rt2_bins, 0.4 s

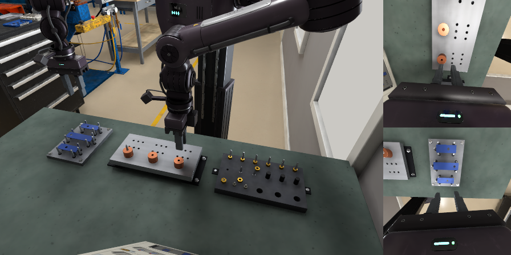R 403 -283 183, 0 0 -100, 34 -94 0, 34. L 394 120 118, 0 0 -100, -97 -23 0, 18. Base. Camera 824 395 571, -69 -38 -61, -49 87 0

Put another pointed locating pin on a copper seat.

0 128 128 128 128 128 128 176 105 189 129 128 128 128 215 128 128 128
